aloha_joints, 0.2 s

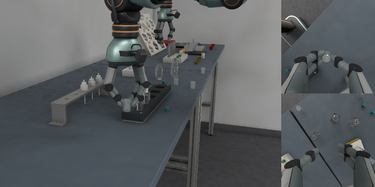R joints 27 12 74 11 -102 -75, 557 -330 1013, 0 0 -100, 31 95 0, 45, tips 0 -32 145, 12 30 146, -12 30 147. L joints -17 45 103 43 -82 -118, 346 437 952, 1 0 -100, 60 80 1, 10, tips 0 12 145, 12 -14 146, -12 -14 146. Torso joints 925. Base. Camera 20 1018 1164, 43 -86 -28, -90 -44 0
[-0.294, 0.790, 1.797, 0.750, -1.433, -2.052, 0.08, 0.000, 0.012, 0.145, 0.012, -0.014, 0.146, -0.012, -0.014, 0.146, 0.479, 0.214, 1.299, 0.190, -1.782, -1.318, 0.35, 0.000, -0.032, 0.145, 0.012, 0.030, 0.146, -0.012, 0.030, 0.147, 0.925, 0.000, 0.000, 0.000]

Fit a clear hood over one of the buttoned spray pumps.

[-0.193, 0.595, 1.894, 0.582, -1.642, -2.035, 0.00, 0.000, 0.000, 0.139, 0.012, -0.004, 0.142, -0.012, -0.004, 0.142, 0.479, 0.215, 1.299, 0.191, -1.782, -1.318, 0.36, 0.000, -0.032, 0.145, 0.012, 0.030, 0.146, -0.012, 0.030, 0.147, 0.925, 0.000, 0.000, 0.000]
